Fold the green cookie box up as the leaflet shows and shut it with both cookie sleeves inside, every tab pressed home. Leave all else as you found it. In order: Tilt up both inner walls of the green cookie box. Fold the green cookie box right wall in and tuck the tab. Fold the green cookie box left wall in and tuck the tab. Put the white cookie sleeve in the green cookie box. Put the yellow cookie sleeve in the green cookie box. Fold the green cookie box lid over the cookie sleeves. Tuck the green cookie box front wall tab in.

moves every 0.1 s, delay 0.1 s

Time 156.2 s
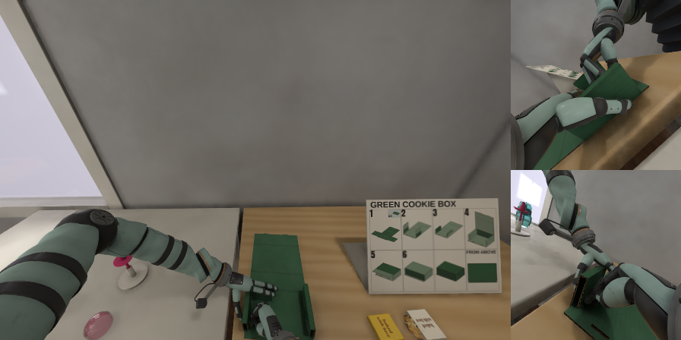C529 R497655302451583526493466594000t511551598i517533601m503541605e570639215 L495662319527596492404527502081t570476586i522380581m504371586e419569306

hold
Rt507522483
hold
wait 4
R499500498 L501504498501499499500
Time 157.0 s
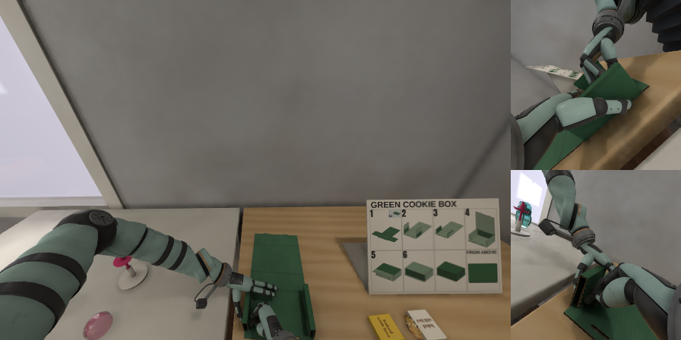C529 R497656302451583526493466594000t511551598i517533601m503541605e570639215 L495662318527596493404528501081t571476586i522380581m504371586e419570305

L501508497
R498500498 L500508497501499500500
R500499500 L500499500500500500500
hold
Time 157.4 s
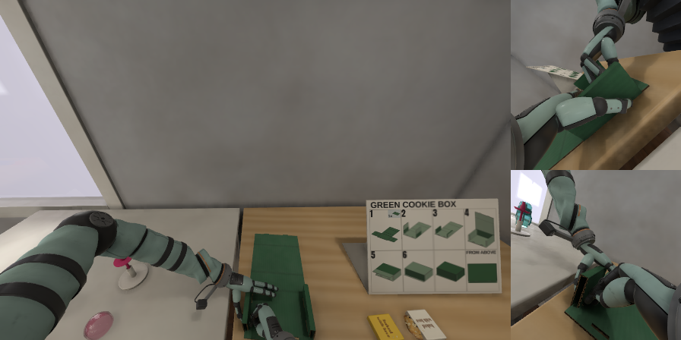C529 R497656302451583526493466594000t511551598i517533601m503541605e570640215 L495662319528596492404528501081t571476585i522380581m504371586e419570306

L501500500
hold
hold
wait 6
R500498498 L500504498501499500500
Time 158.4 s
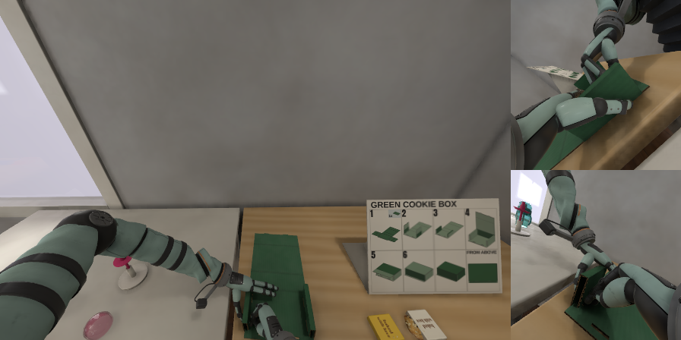C529 R497656302451583526493466594000t511551598i517533601m503541605e570639215 L495662318528596492404528501081t571476586i522380581m504371586e419570305

R499498498 L500507498
L500507497502499500500
R500499500 L500499500500500500500
hold
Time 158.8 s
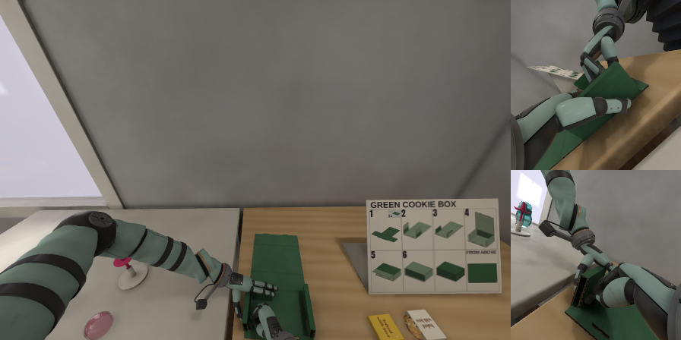C529 R497656302451583526493466594000t511551598i517533601m503541605e570639215 L495662319528596493404528501081t571475585i522380581m504371586e419571305

L501500500
hold
hold
hold
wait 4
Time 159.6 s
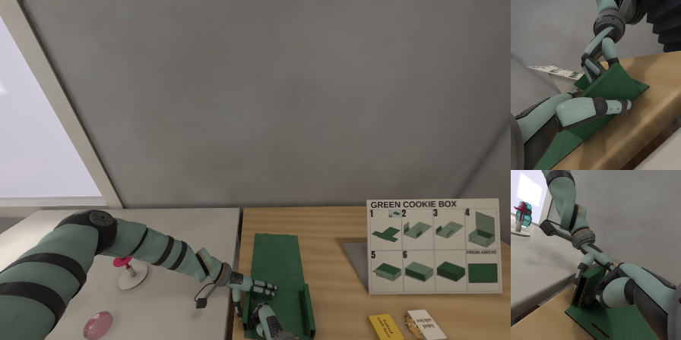C529 R497655302451583526493466594000t511551598i517533601m503541605e570639215 L495662319528596492404528501081t570476586i522380581m504371586e419570305

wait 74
Rt507522482
hold
Rt507523482
R504497498t506519487i498487492m501490494 L499499499
R510495496t502494503i501508503m500509501 L496497499
R519487494500501498500t500459509i502536507m499529503 L494489499
R528473491501502494500t499446507i501545504m500537502 L493476499t499500501
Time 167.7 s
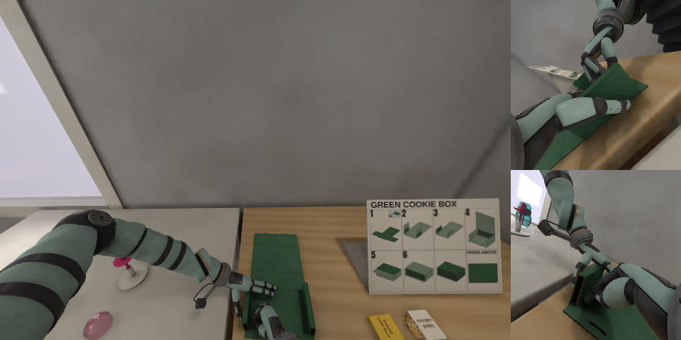C529 R499655301451583526493466594000t511551598i517535603m503543605e572639214 L494661318528596492404528501081t569474586i522380581m504371586e418570305

R535466492500503490500i501539502m500531501 L487465500500499500500
R493507501500500502500t502470498i499523497m501519498 L502505498500500500500
R477522504500498507500
R491508502m501505499
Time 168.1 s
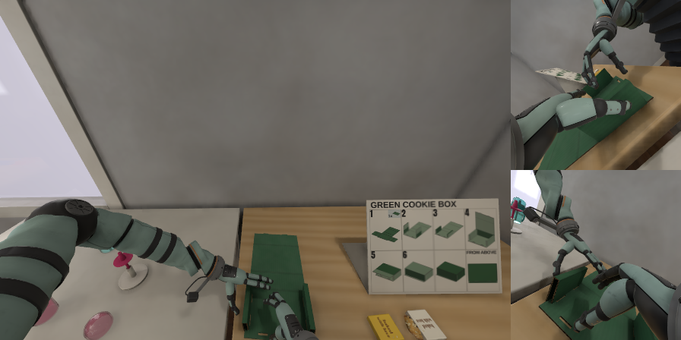C529 R506649300455585527493466594067t511500606i519579607m503579606e574639213 L492656319528596493404528501081t568474587i522380581m504371586e415565305

hold
L501499498
R503496498500500499500 L499495498
R514487497499501495500 L492483499500499500500
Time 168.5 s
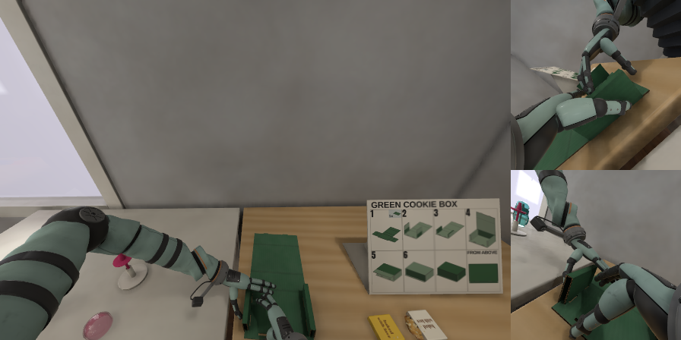C529 R504651300453584527493466594077t512495605i518584606m504584606e574639212 L493658318528596493404528501081t568474587i522380581m504371586e416567304

R526477497498503491500 L485471500
R531473495498503490500 L483466499500499500500
R533474495497503489500e509498507 L484468497500497500500
R538479499493503488500 L485477496501491499500
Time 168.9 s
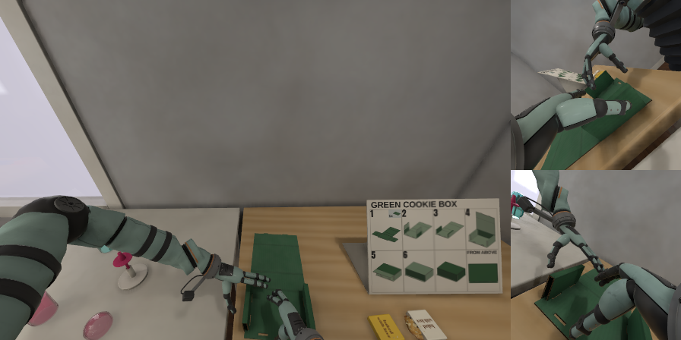C529 R513643298463589526492469595077t512494605i518584606m504584605e576638212 L488648318528596493404529500081t568474587i522380581m504371586e411558302

R542483504490502486500 L488486496502485498500
R545487507489502486500 L490492496502483498500
R547490509489502486500 L491493496502482498500
R548493508490502487500 L492493495502482498500
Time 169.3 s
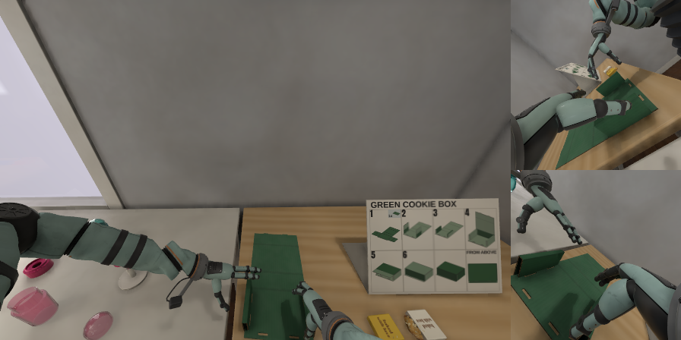C529 R531636299481597515491483598077t512494605i518584606m504584605e579637220 L482641317531595501407530482081t568474587i522380581m504371586e397558294

R549495506491502489500e516493518 L493493495502482499500
R551496503493502491500 L493494495503482499500
R553497500495501493500 L492494496503482498500
R552500497 L492494496503482498500
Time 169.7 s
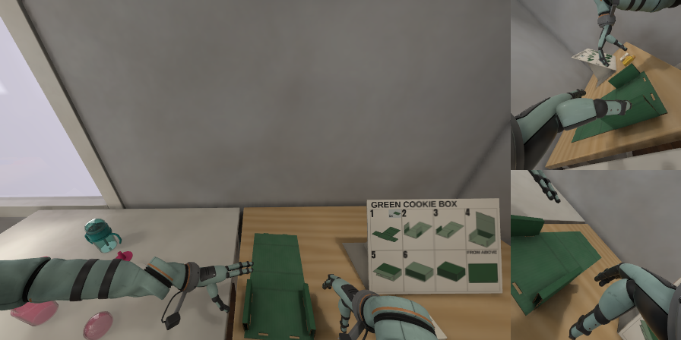C529 R553634301497600502491498600077t512494605i518584606m504584605e586635225 L479639316530595512415532458081t568474587i522380581m504371586e383574279

R550503495 L492494496503482498500
R549504496e521490480 L493495496503482498500
R549504498500501499500e517491483 L495495497503483498500
R550504499e517490484 L498497499502490499500
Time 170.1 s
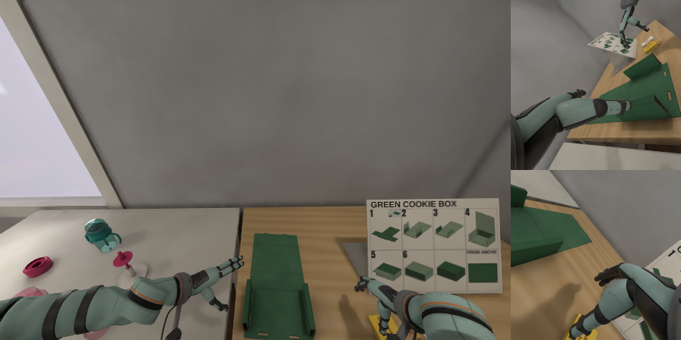C529 R578636300499600500492500600077t512494605i518584606m504584605e600629216 L474636315527593525433537436081t568474587i522380581m504371586e378589265

R551504499e516489485 L500499499
R553503497e514489486 L501499499
R553502495e513489489
R553502496e512490493
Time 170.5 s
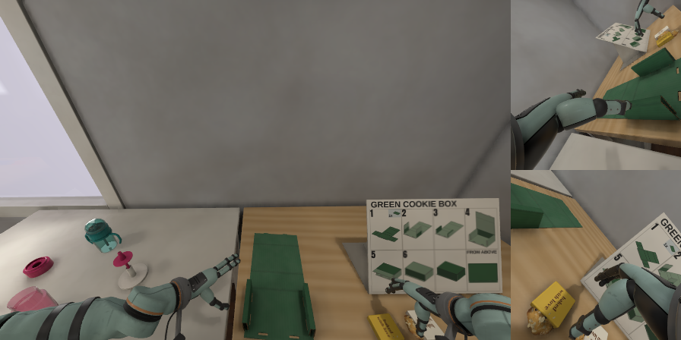C529 R598638300499600500492500600077t512494605i518584606m504584605e605625211 L473636315526593527436538433081t568474587i522380581m504371586e378590265

R549501498e511491499
R529500499e506495501
hold
hold
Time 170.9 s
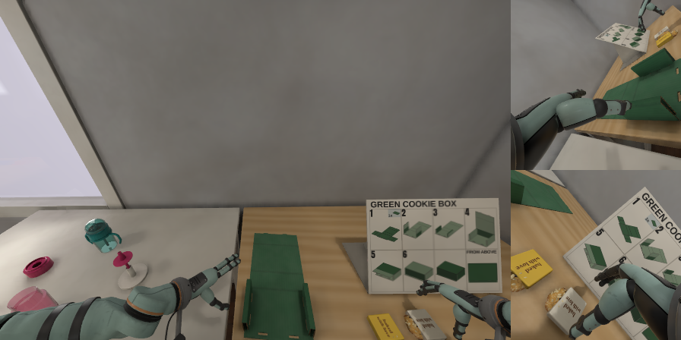C529 R617639299499600500492500600077t512494605i518584606m504584605e609621209 L473636315526593527436538433081t568474587i522380581m504371586e378590265

R498498499
hold
hold
hold
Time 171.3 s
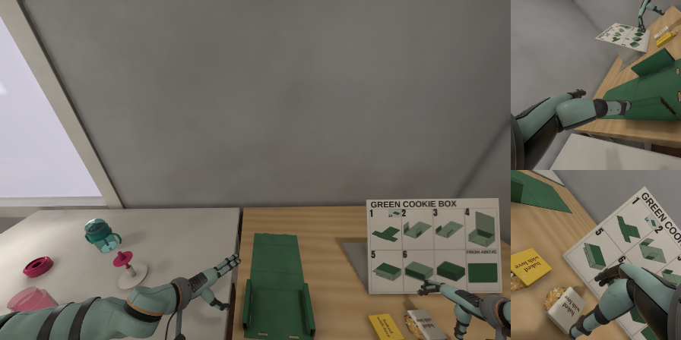C529 R617639299500600500492500600077t512494605i518584606m504584605e609621209 L474636315526593527436538433081t568474587i522380581m504371586e378590265

hold
R498516499
R497533499499501501500
R497532499
R499525499e486510499
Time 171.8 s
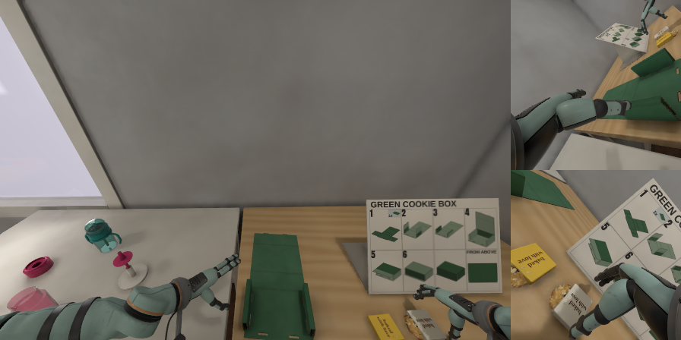C529 R616646299499600499493501600077t512494605i518584606m504584605e606624208 L474636315526593527436538433081t568474587i522380581m504371586e378590265

R500519499e488508500
R499514500
R499507500
hold
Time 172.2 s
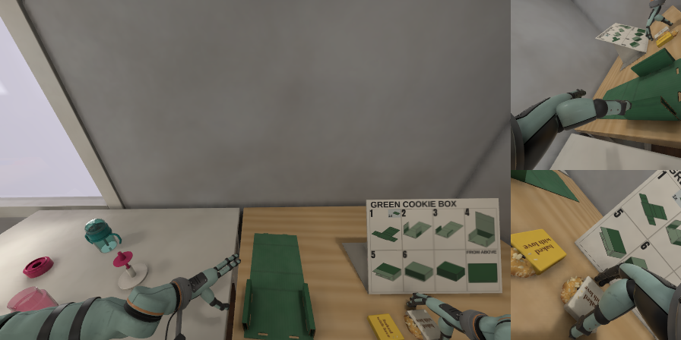C529 R616656299499600499493501600077t512494605i518584606m504584605e601628208 L474636315526593527436538433081t568474587i522380581m504371586e378590265

hold
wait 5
R502500498t500505500i500495500m500495500
R503501498501500499500t500510500i500489500m500489500
R502501498t500510500i500489500m500488500
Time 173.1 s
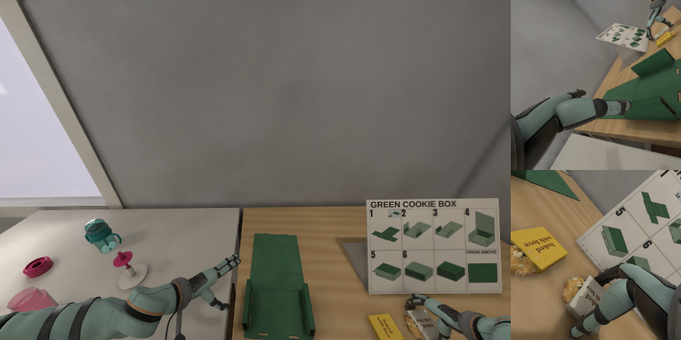C529 R616657299499600499493501600071t513497605i518581606m504581605e601628207 L474636315526593527436538433081t568474587i522380581m504371586e378590265

Rt500508500i500497500m500495500
Rt500501500m500499500
Rt500509500i499495500m500497499
Rt501516500i499489500m500495499
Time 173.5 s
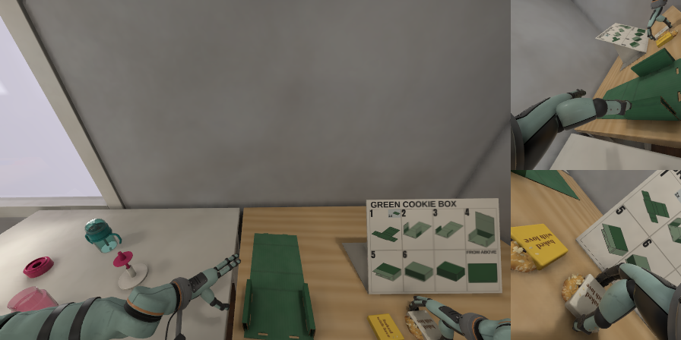C529 R617657299500600500493500600061t513502605i518576606m504575605e601628207 L474636315526593527436538433081t568474587i522380581m504371586e378590265

Rt501519500i500488500m500493500
Rt501520499i500487500m500492500
R499499499
Rm500492499
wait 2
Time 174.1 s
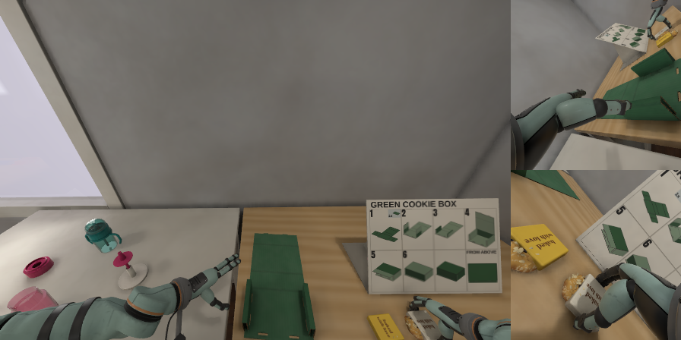C529 R617657299500600500493500600058t513504605i518574606m503575605e600628207 L474636315526593527436538433081t568474587i522380581m504371586e378590265

R501479500
R499459500
R487455500500501500500e515490506
R473461501e509494508
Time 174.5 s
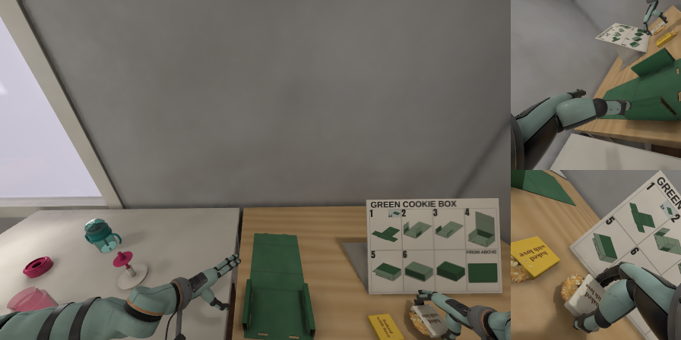C529 R616646299500600500493500600058t513504605i518574606m503574605e604625207 L474636315526593527436538433081t568474587i522380581m504371586e378590265

R461475502500502501500e501500510
R454488503500502501500e492506511
R451494504500502500500e487510513
R450495505500503500500e485510516
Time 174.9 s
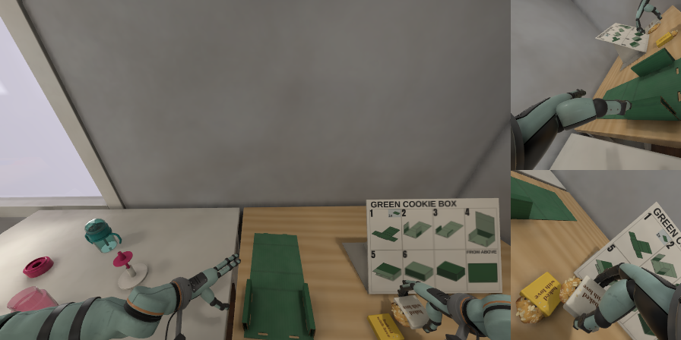C529 R599638300500600499496501600058t513504605i518574606m503574605e605625211 L474636315526593527436538433081t568474587i522380581m504371586e378590265

R449497505e482512519
R448498505500502501500e478513521
R447497505500502501500e474513523
R447495505500502501500e470511524
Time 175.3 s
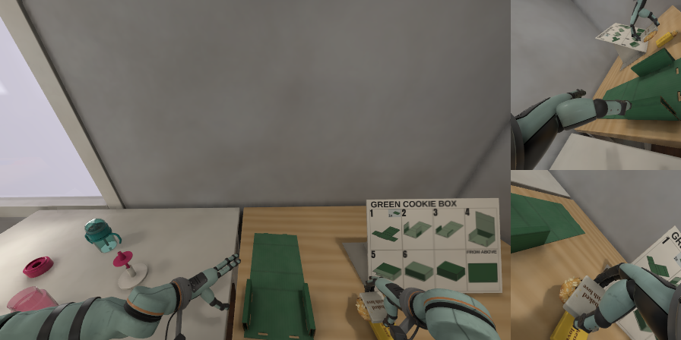C529 R573637303500600499501501600058t513504605i518574606m503574605e594632221 L474636315526593527436538433081t568474587i522380581m504371586e378590265

R448496505500502500500e467510524
R449497505500502500500
R449499505500502501500t499519498i500488499
R449500505500502501500e471503521
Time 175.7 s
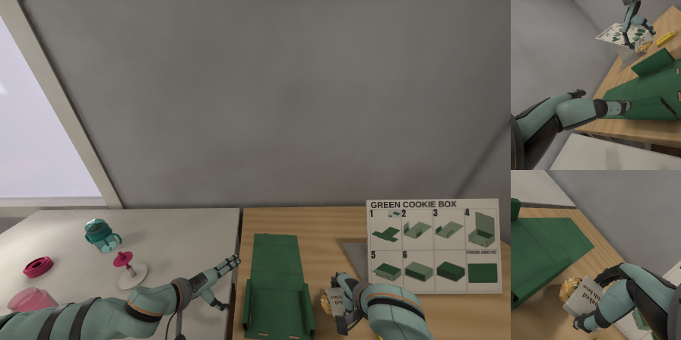C529 R553636305500600499504501600058t513504605i518574606m504574605e583635229 L474636315526593527436538433081t568474587i522380581m504371586e379590265

R450502505500502501500e481499524
R452506505500502501500e489495525
R461518503500502500500e497496516
R473529501t502519499e502498503
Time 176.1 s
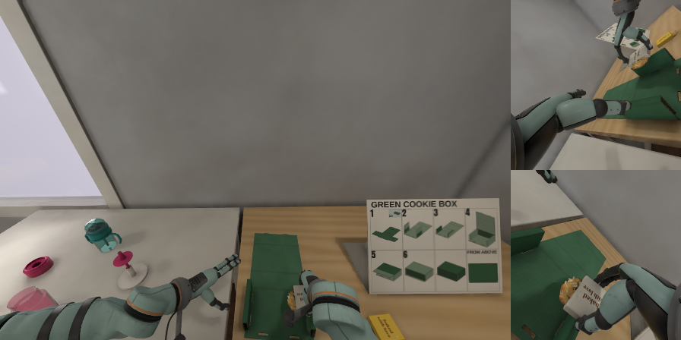C529 R532639308500600499508501600058t511503604i518574605m504574605e573635239 L474636315526593527436538433081t568474587i522380581m504371586e379590265

R487532499e505501494
R497530499
R502524499
R503516498
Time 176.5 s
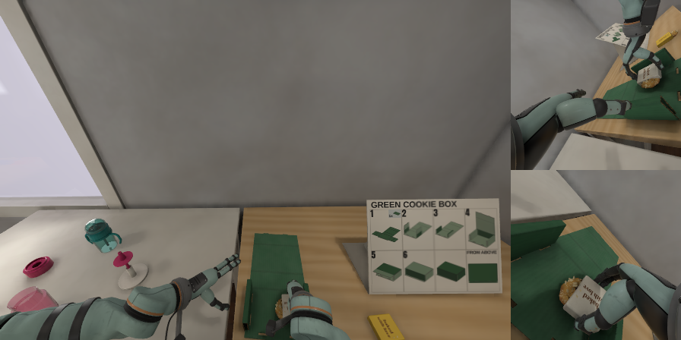C529 R526653309500600499508501600058t512503604i518573605m504574605e574635238 L474636315526593527436538433081t568474587i522380581m504371586e379590265

R502508498
R501503499500500501500
hold
hold
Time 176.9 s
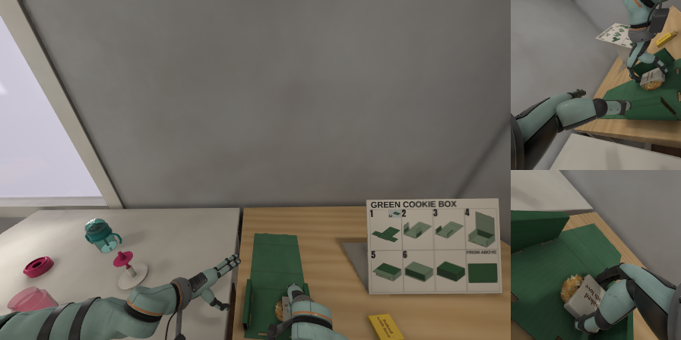C529 R526656309499600499508501600058t512503604i518573605m503574605e576635237 L474636315526593527436538433081t568474587i522380581m504371586e379590265

R501499500
R500499500500500500500
R500499499
hold
Rt502520499i499489500
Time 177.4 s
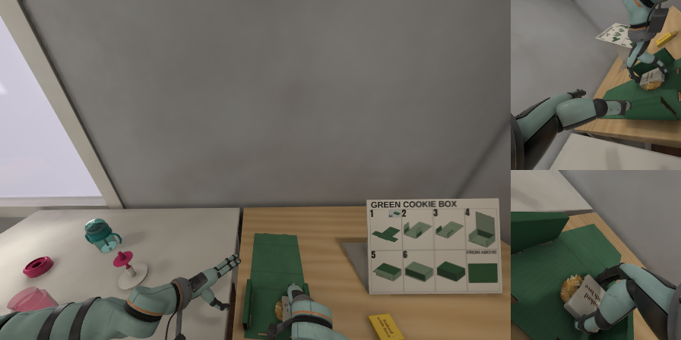C529 R526656308499600500508500600058t512503604i518574605m504574605e576635237 L474636315526593527436538433081t568474587i522380581m504371586e379590265

Rt501513500i499493500m500495500
Rt500503500i500498500m500499500
Rt500499500i501500500m500501500
Rt500499500i500501500m500501500
Rt500498500i500502500m500502500
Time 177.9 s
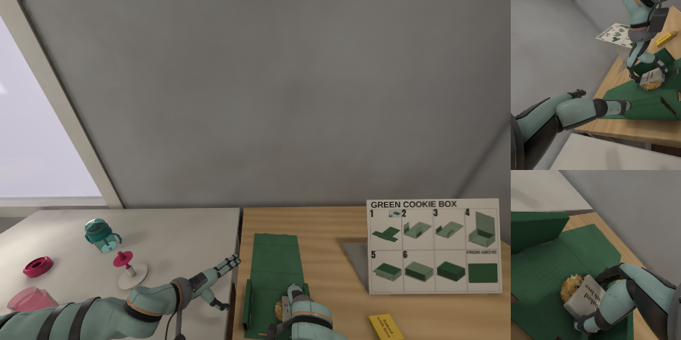C529 R526656308499600499508501600061t513501604i518575605m503575605e576635237 L474636315526593527436538433081t568474587i522380581m504371586e379590265

R501499499t500498500i500502500m500503500
Rt500494500i500507500m500507500
Ri500507500
Rt500497500
Rm500502500
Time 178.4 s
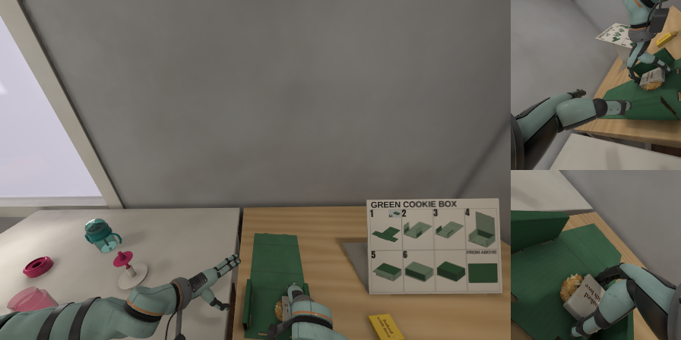C529 R526656308499600499508501600076t512495604i518584605m503583605e577635237 L474636315526593527436538433081t568474587i522380581m504371586e379590265

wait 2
R500495499
R499484498
R498478498
R499485498
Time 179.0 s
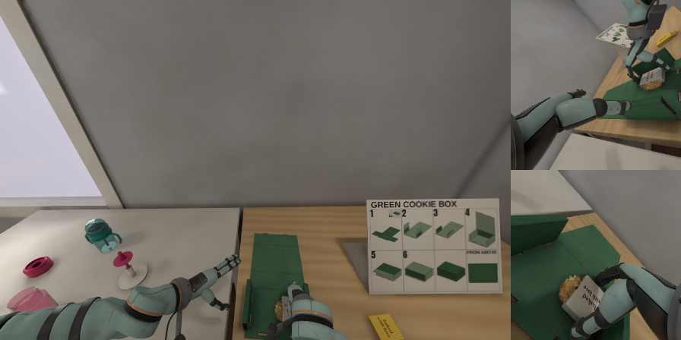C529 R526653308499600499508501600076t512495604i518584605m503583605e575635237 L474636315526593527436538433081t568474587i522380581m504371586e379590265

hold
R501498499
hold
hold
hold
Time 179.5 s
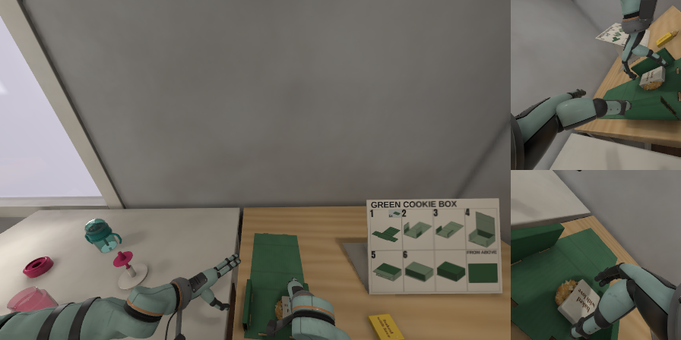C529 R526650308499600499508501600076t512495604i518584605m503583605e573636237 L474636315526593527436538433081t568474587i522380581m504371586e379590265

hold
R501498499
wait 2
R504477499500498500500e500496510
R509457499500496500500e500494517
R515466497500490500500e513493512
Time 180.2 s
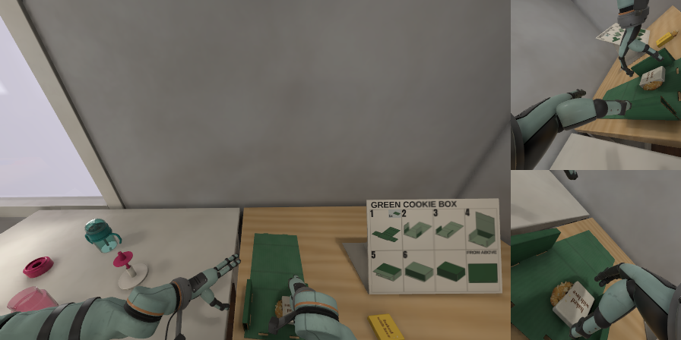C529 R528641308499600499506501600076t512495604i518584605m503584605e573635241 L474636315526593527436538433081t568474587i522380581m504371586e379590265

R520485496500484499500
R524494496500482500500
R525497495500482500500
R525499495500481500500
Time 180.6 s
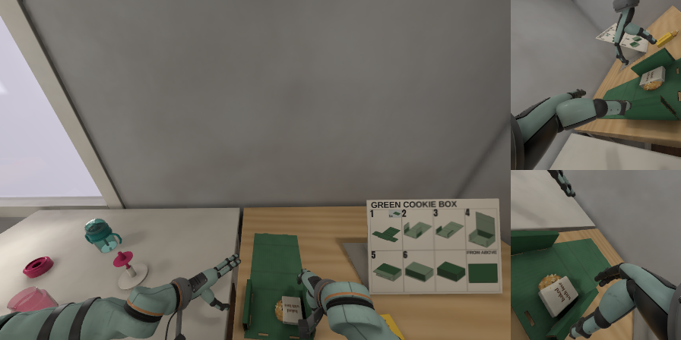C529 R536637307500600499484501599076t512495604i518584605m503584605e584632241 L474636315526593527436538433081t568474587i522380581m504371586e379590264

R524499495500481500500
R524499495500482500500
R525500496500482500500
R524500496499482501500
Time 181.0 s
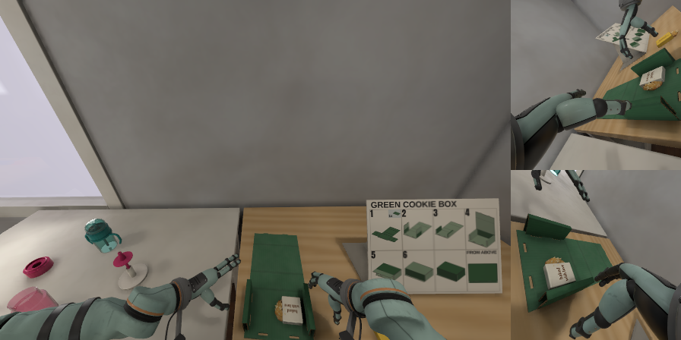C529 R546637305501600500456500590076t512495604i518584605m503584605e600625236 L474636315526593527436538433081t568474587i522380581m504371586e379590265

R522499496499482501500
R521499495500482500500e518488491
R522500495500482500500e515489491
R522501495500481500500e514488493
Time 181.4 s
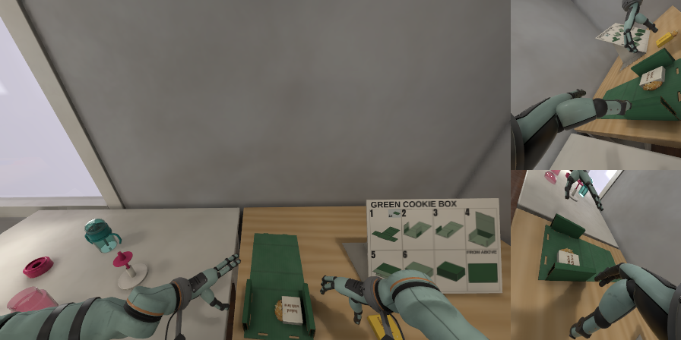C529 R556637303500600499433501575076t512495604i518584605m503584605e610619231 L474636315526593527436538433081t568474587i522380581m504371586e378590264

R523501495500481500500e513487495
R523501495500482500500e511488497
R523500496500482499500e510489499
R523500496500482499500e509489502
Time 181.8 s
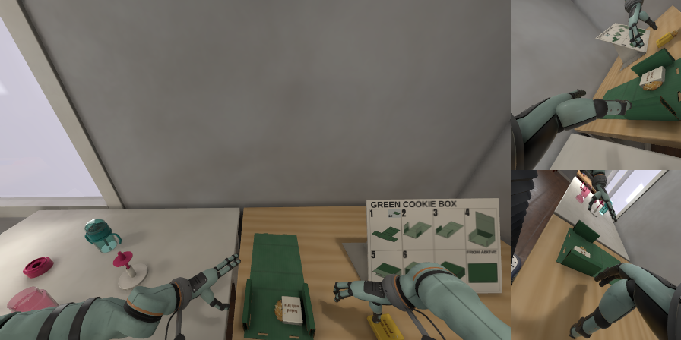C529 R566638302500600500415500553076t512495604i518584605m503584605e616614228 L474636315526593527436538433081t568474587i522380581m504371586e378590265

R523499496500482500500e508489503
R523499497500481500500e507489505
R523499496499481499500e506489506
R523500495499482499500e506489506
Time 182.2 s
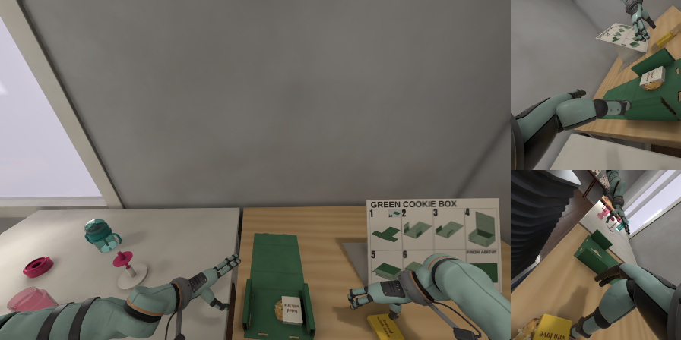C529 R576638301500600500404500527076t512495604i518584605m503584605e620609228 L474636315526593527436538433081t568474587i522380581m504371586e378590265

R523500494500482500500
R523500494500482500500
R521500495500483499500
R513499497500490499500
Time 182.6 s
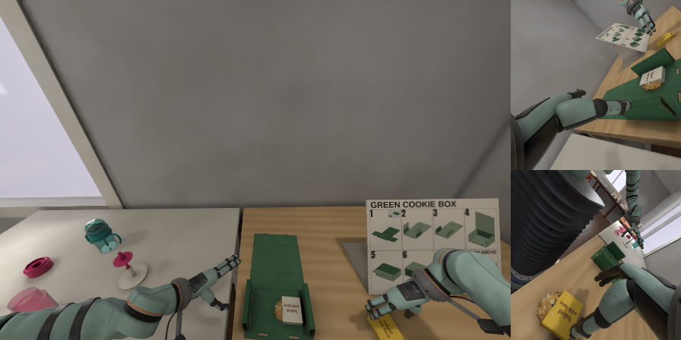C529 R586639299500600500400500499076t512495604i518584605m503584605e623604230 L474636315526593527436538433081t568474587i522380581m504371586e378590265

hold
hold
R499499499
R499499499500500500500
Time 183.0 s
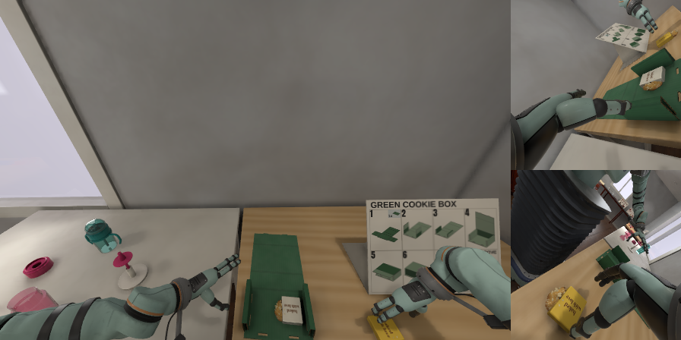C529 R588639298501600500400501494076t512495604i518584605m503584605e623602231 L474636315526593527436538433081t568474587i522380581m504371586e378590265

hold
R500508500
R499525500
R499532500499500500500
R500528500
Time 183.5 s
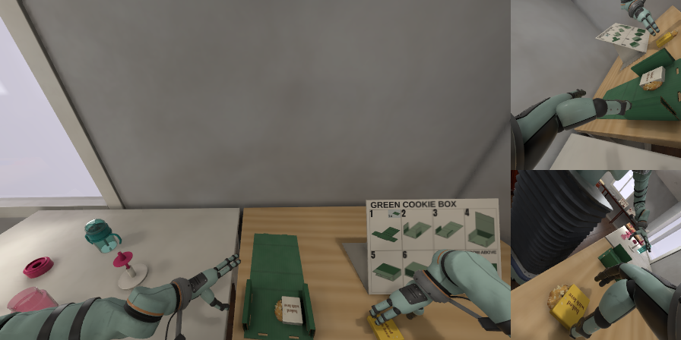C529 R588645298500600500400500494076t512495604i518584605m503584605e622605231 L474636315526593527436538433081t568474587i522380581m504371586e378590265

R500522499
R500517499e491513499
R499510499
R499503499
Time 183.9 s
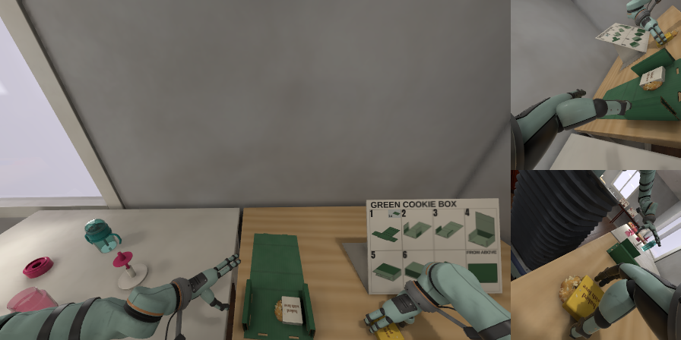C529 R588655298500600499400500494076t512495604i518584605m503584605e617611231 L474636315526593527436538433081t568474587i522380581m504371586e378590264

hold
hold
Rt500506500i500493500m500495500
Rt500512500i500488500m500489500
Rt500511500i500489500m500488500
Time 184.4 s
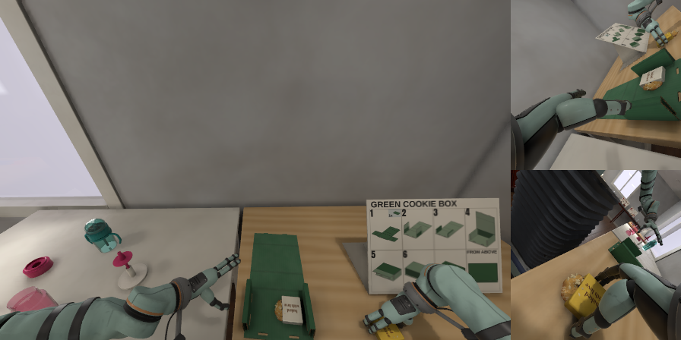C529 R588656298501600499400501494073t512496604i518582605m503583605e617612231 L474636315526593527436538433081t568474587i522380581m504371586e378590265

Rt500505500i500497500m500499499
Rt501511501i499494501m500500499
Rt501519500i499490501m500497500
Rt501519499i499488500m500495500
